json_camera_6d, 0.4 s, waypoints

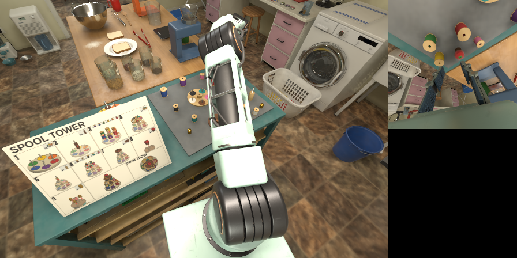R 156 -374 976, -5 12 99, -100 8 -6, 50. Base. Head -18 54. Camera 696, 0 -58 -81
{"arm": {"position": [0.156, -0.374, 0.976], "rotation": [0.083, 0.989, -0.118, -0.995, 0.077, -0.060], "gripper": 0.050}, "base": [0.000, 0.000, 0.000], "head": [-0.306, 0.949]}

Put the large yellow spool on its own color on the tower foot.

{"arm": {"position": [0.202, -0.384, 1.008], "rotation": [0.079, 0.991, -0.109, -0.996, 0.074, -0.056], "gripper": 0.050}, "base": [0.000, 0.001, 0.000], "head": [-0.296, 0.944]}
